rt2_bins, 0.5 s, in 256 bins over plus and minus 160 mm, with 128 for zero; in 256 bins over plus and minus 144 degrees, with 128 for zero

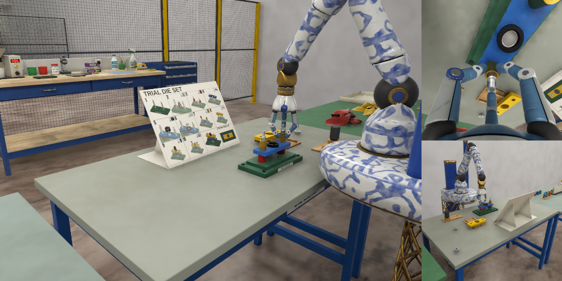R 414 5 108, 0 -1 -100, 100 0 0, 19, tips 0 -17 146, 15 8 146, -16 9 146. Base. Camera -200 1027 442, 66 -69 -30, -72 -70 1

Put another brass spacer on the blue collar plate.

0 128 128 125 128 128 128 236 128 121 132 138 134 134 119 134 133 128 128 128
